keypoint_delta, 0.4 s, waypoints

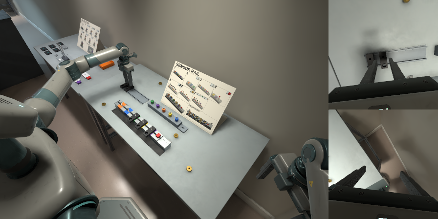R 328 570 167, 0 100 0, 7 0 -100, 128. L -274 748 1019, 0 100 0, 70 0 -72, 44. Base. Camera 814, -1 71 70, 100 1 0

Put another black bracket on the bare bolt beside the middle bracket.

R500500500 L500542499500499501499499500 B500500500
